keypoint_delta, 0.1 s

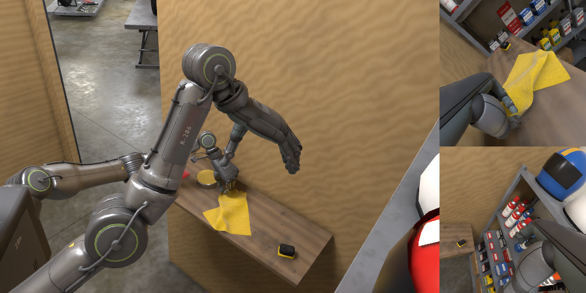R 105 451 574, 0 100 0, 100 0 10, 114, tips 18 -13 147, 25 124 148, 5 125 149, -15 125 145, -33 123 122. L 79 1051 1111, 5 100 6, -75 0 66, 0, tips 18 -45 147, 20 -66 148, 8 -53 78, -12 -50 69, -25 -48 63. Camera 1081, 3 59 81, 100 -6 0

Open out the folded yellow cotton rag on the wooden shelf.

R500500500 L500500500490500509512500490t499513501i498487501m500501506r500501505l500501504
